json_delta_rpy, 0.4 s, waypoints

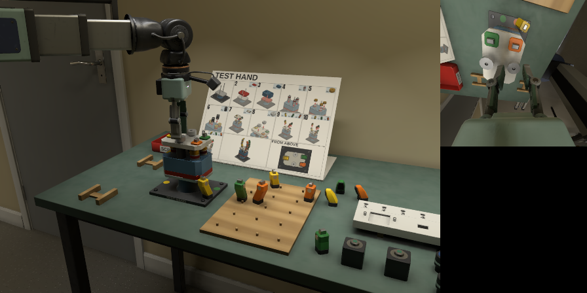R 544 -340 179, 0 1 -100, -96 -27 0, 35. Base. Camera -176 -850 456, 82 45 -35, 47 -88 -2

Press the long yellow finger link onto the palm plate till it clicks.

{"arm": {"position": {"x": 4.7, "y": -8.8, "z": 90.0}, "rotation": {"roll": 2.0, "pitch": -3.3, "yaw": 38.1}}, "base": {"forward": 0.1, "left": -0.1, "turn_left": 0.1}}
